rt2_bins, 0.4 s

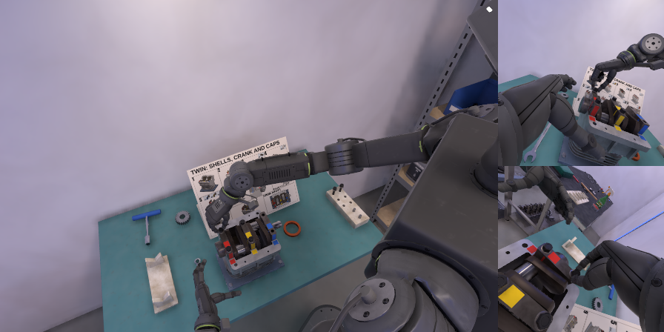R 528 102 229, 0 0 -100, 30 96 0, 2, tips 13 30 105, 14 51 106, 6 37 59, -8 35 52, -18 34 47. L 417 206 226, 13 -92 -36, -98 -7 -20, 81, tips 12 25 95, 18 -104 95, 3 -104 96, -10 -104 93, -24 -101 75. Base. Camera 138 363 976, 48 -50 -72, -75 -66 -4

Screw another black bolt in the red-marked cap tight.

0 128 128 128 128 128 128 225 125 115 130 128 140 130 128 128 128 128 128 128 128 128 128 128 128 128 128 128 128 0 128 128 128 128 128 128 128 128 128 128 128 128 128 128 128 128 128 128
